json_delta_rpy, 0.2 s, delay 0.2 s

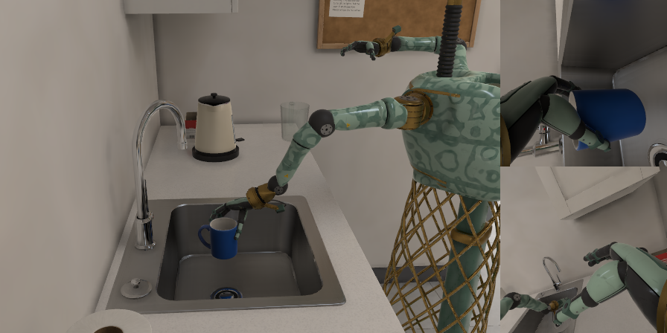R 374 -74 1306, -35 90 -27, 90 40 18, 81, tips 13 -10 103, 18 89 104, 3 90 105. L 418 534 883, 5 62 -79, -99 -4 -10, 73, tips 13 4 105, 18 -80 105, 3 -82 106. Camera -435 1396 1566, 61 -70 -37, -75 -66 0

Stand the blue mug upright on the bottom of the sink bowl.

{"right": {"position": {"x": -0.3, "y": 0.3, "z": 0.1}}, "left": {"position": {"x": -0.8, "y": 0.1, "z": -21.5}, "grip": 0.72}}
